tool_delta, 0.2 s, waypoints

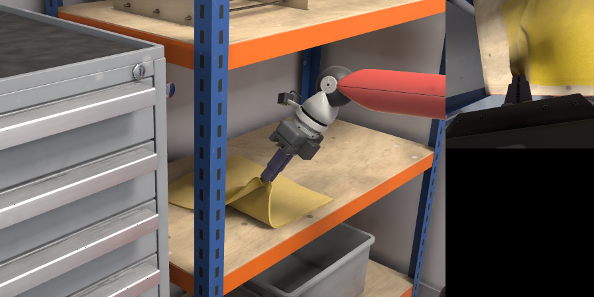R 103 534 1153, -53 85 4, 58 33 74, 4. Camera 1173, 1 38 92, 100 -2 0

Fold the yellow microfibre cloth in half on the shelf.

R504532473508508527502
